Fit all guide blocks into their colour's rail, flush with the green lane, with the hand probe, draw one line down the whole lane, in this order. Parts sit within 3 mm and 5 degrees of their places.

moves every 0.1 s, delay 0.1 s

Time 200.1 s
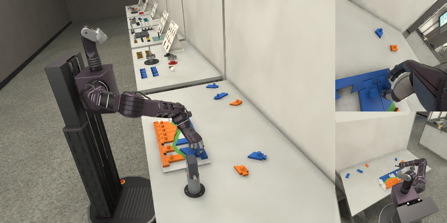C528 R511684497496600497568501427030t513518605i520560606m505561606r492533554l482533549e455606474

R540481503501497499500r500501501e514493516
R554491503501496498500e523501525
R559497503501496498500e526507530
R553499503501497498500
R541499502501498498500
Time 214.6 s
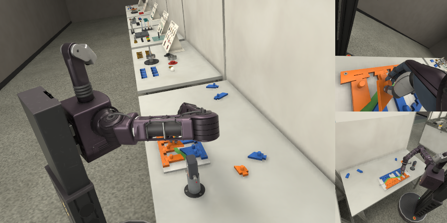C528 R486673504500600499425501567009t513529604i520550605m506549605r491535547l483532545e516610429

R483512495500487501500
R491518498499493500500
R496515499
hold
hold
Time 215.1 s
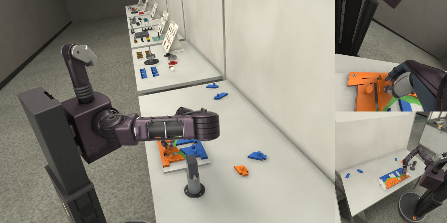C528 R481679502500600498416501554009t513529604i520550605m506549605r491535547l483532545e517612433

hold
R500503501
R500506501
R500507501501499500500
R499506500
R499505500
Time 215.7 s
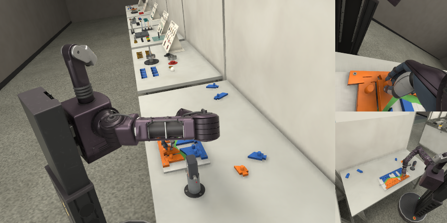C528 R481681502500600499415500553009t513529604i520550605m506549605r491535547l483532545e518613434

R499506500
R499507501
R499507501
R499504500
hold
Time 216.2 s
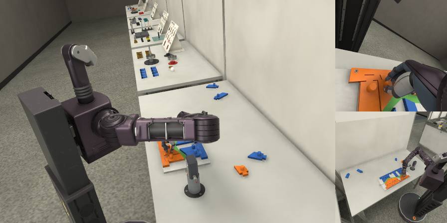C528 R481684502500600499415500553009t513529604i520550605m506549605r491535547l483532545e518615434

hold
R499500501
hold
Rt501507498i499497499m500497499l500500501
Rt500501500i500500501m500499500l500500501
Rt500498500i500502500m500502500l501500500
Rt500496500i500504500m500504500l500500499
Rt500490499i501511499m500511499r500500501l500500501
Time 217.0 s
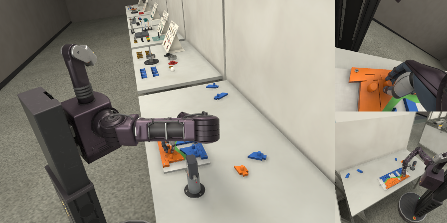C528 R481684502500600499415500553012t513526605i520551606m506551605r491535547l483532545e518615434

Rt500491500i500509500m500510500r500498503l500500503
Rt500495500m500506500r500499505l500500502
Ri499501500l501500501
Rr500500502l501500501
Rr500500502
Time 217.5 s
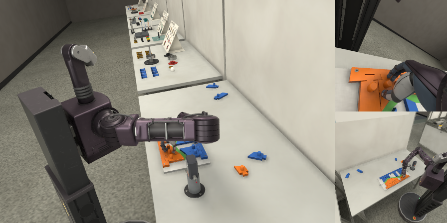C528 R481685502500600499415500553030t513518604i520561606m506561605r492534551l482532547e518616434

R502492500500501500500l500500501
R505479500500502500500r500500502l500500501
R518474498500505500500r500500502
R536481494500510500500l500501501e494490478
R551490490500515500500
R555496487500516499500r500500501
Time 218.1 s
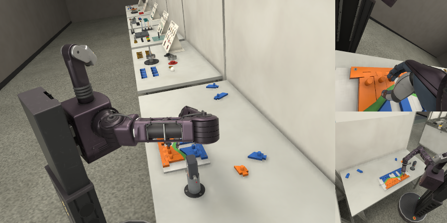C528 R488677502499600499420500559030t513518604i520560606m506561605r492534555l482532549e516612428

R555499485500517499500
R554500482499517499500
R553500479500517500500
R552500476500517499500e492500484
R550500473500517499500e493498486
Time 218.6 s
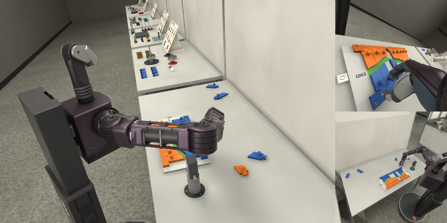C528 R517676494499600500440500580030t513518604i520560606m506561605r492534556l482533550e513613417

R548499470500517499500
R546500467500517499500
R544500465500516499500
R542502463500516499500
R539504462499516499500
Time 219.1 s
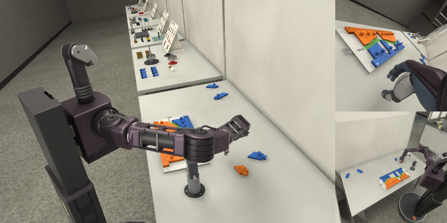C528 R542676478500600501467499594030t513518604i520560606m506561605r492534556l482533550e509614410

R531509467499513499500
R519515478500508499500
R508515489500504499500
R502508497
R500502500
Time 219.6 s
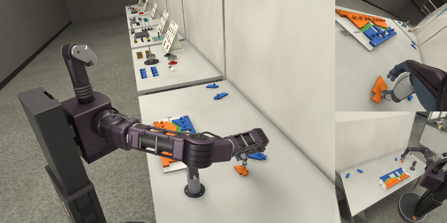C528 R556681464500600501485499599030t513518604i520560606m506561605r492534556l482533550e508617409

hold
hold
R499504501499500500500t500505500i500494500m499495500
R499509501
R499512501t499505500i500494500m500495500e502501504
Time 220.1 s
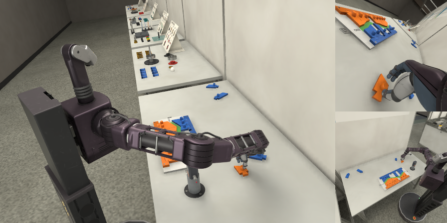C528 R556683464500600500485500599025t513520604i520557606m505558605r492534556l482533550e509617409

R499511500t499504500i500494500m500495500
R499506501t500504500i500494500m500495500
R499502500500500501500t500504500i500493500m500495500
Rt500504500i500493500m500495500
Rt500499500i500498499m500495500
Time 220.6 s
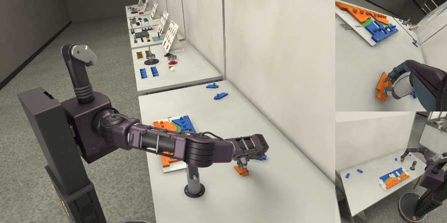C528 R556687464500600500485500599011t512526605i520549606m505551605r492534556l482533550e509618411

Rt500502500i499496499m500499500
Rt501509498i499495498m500499499r500500499
Rt502515496i498493498m500497498r500500497l500500498
Rt502516495i498492497m500494497l501500498
Rl501500498
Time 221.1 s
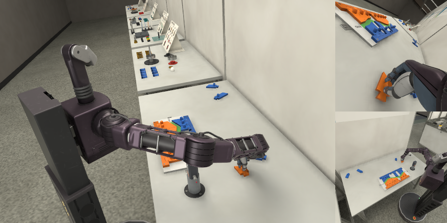C528 R556687464500600500485500599009t512527605i520547606m505549605r492534554l482533549e509618411

R499498501i498491497r500500498l501501498
R499492501r500500498
R499483501r500500498l500500498
R499474500
R498471500m499494497r500500498l500500498
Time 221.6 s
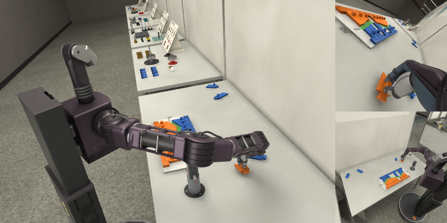C528 R556683464500600500485500599008t512527605i520547606m506549605r492534551l482533546e509617410

R498474500
R499480501
R499488501r500501498l500501499
hold
hold
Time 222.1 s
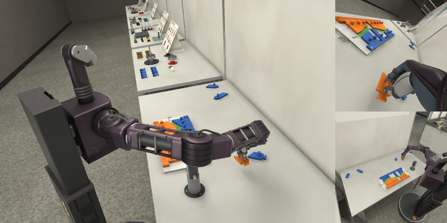C528 R556673464500600500485500599008t512527605i520547606m505549605r492534548l482534544e508614407

hold
Rr500501499l501499501
hold
hold
Rl501499501
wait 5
R491499511500506500500
R481499521500512500500
R472499530500517500500
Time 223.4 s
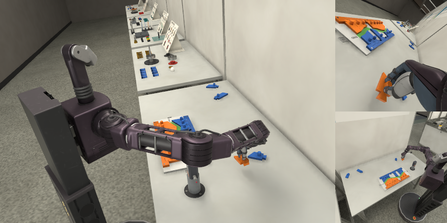C528 R556673464500600500486500599008t512527605i520547606m505549605r492536547l483533545e507614407

R468499534501519501500
R467499536501520501500
R467499536501521501500
R467499536501521501500
R466499537502521502500
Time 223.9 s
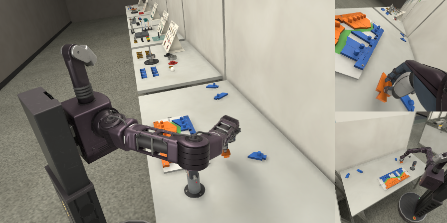C528 R540673481499600500520500598008t512527605i520547606m505549605r492536547l483533545e505614403

R467499536502520501500e511492519
R469500535501520501500e515491525
R474499529501517501500e513494523
R481500521501513501500
R490499512501507500500
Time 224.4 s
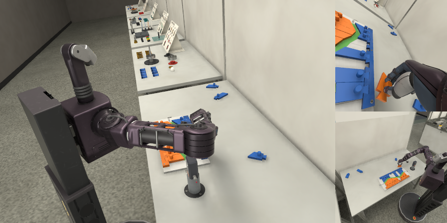C528 R524673498497600502552499586008t512527605i520547606m505549605r492536547l483533545e510611412

hold
hold
R499500500
hold
B500502498
B500508491
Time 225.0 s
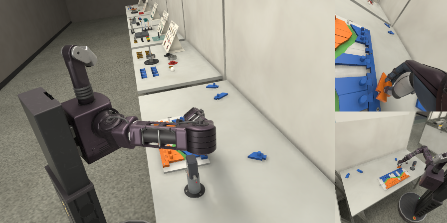C528 R521673501497600504557499582008t512527605i520547606m505549605r492536547l483533545e512611415

B500518481
B499529470
B499538461
B500546452
B501553444
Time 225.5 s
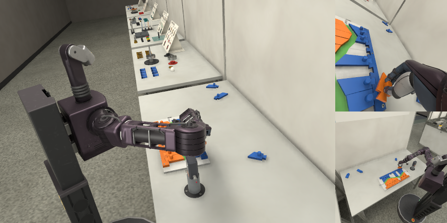C528 R517673500498600504563499578008t512527605i520547606m505549605r492536547l483533545e501611416

B501560436
B502566430
B502570427
B502571426
B502572424
